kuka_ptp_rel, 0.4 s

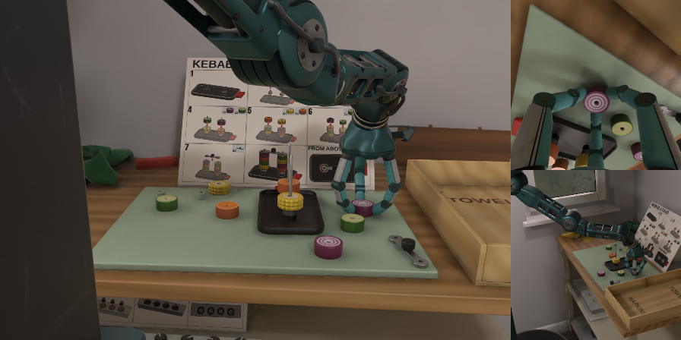R joints 38 50 36 28 -55 134, 577 -336 30, 0 0 -100, -100 3 0, 36, tips 0 -26 152, 23 13 152, -23 13 152. Torso joints 714. Camera -232 -166 331, 96 3 -28, 3 -100 0

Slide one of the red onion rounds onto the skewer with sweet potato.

PTP_REL {A1 0.08, A2 -1.29, A3 7.28, A4 -1.65, A5 -5.37, A6 3.12}
GRIP(20.5)
